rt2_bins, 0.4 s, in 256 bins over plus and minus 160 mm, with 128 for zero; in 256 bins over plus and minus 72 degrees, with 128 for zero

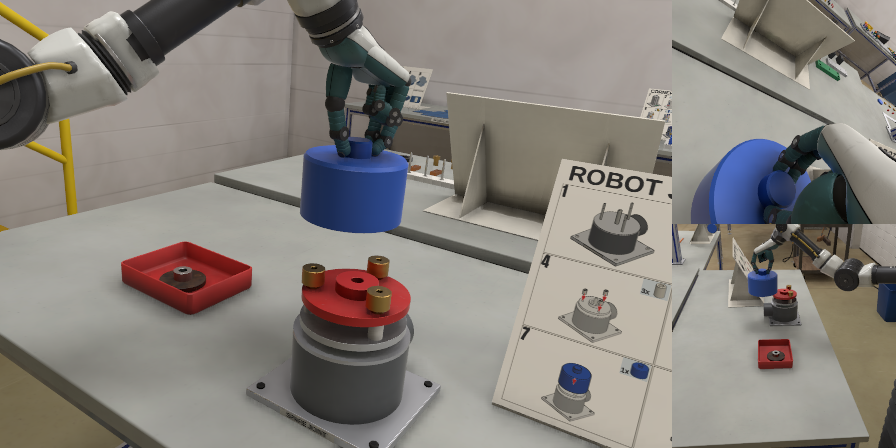R 618 -546 264, 0 -1 -100, 97 -26 0, 27, tips 15 27 124, 24 70 125, 6 68 125, -10 43 57, -22 42 51. Base. Camera 80 -902 387, 77 54 -33, 60 -80 8

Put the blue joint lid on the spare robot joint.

0 86 94 128 128 128 128 221 128 128 128 128 128 128 128 128 128 128 128 128 128 128 128 128 128 128
